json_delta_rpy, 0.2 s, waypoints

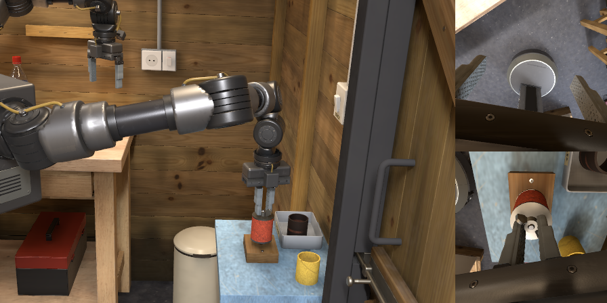R 550 -492 125, 0 0 -100, 82 -57 0, 17. L 595 154 333, 0 0 -100, 0 -100 0, 110. Camera -540 -1202 730, 75 57 -33, 62 -78 5

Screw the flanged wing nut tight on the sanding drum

{"right": {"position": {"x": 0.1, "y": -0.2, "z": -0.2}, "rotation": {"roll": 0.0, "pitch": 0.0, "yaw": -9.0}, "grip": 0.00}, "left": {"position": {"x": 0.3, "y": -0.1, "z": 0.0}}}
